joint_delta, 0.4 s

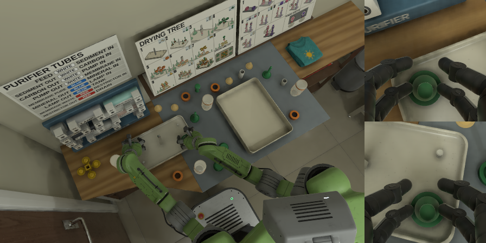R joints -32 -25 75 54 14 -84 132, 546 47 62, 55 15 -82, 26 -96 0, 30, tips 18 -23 147, 18 23 146, -18 24 147, -18 -23 147. L joints 19 -10 75 34 48 -87 73, 635 290 63, 53 -21 -82, -37 -93 0, 29, tips 18 23 147, 18 -23 146, -18 -24 147, -18 23 147. Torso joints 733. Base. Camera 213 228 1397, 29 -15 -95, -47 -88 -1

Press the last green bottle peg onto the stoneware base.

R500498513503507482505501t500500500i500501500m500500500r500500500 L500499509500503491506501t500500500i500500500m500500500r500500500 B500500500
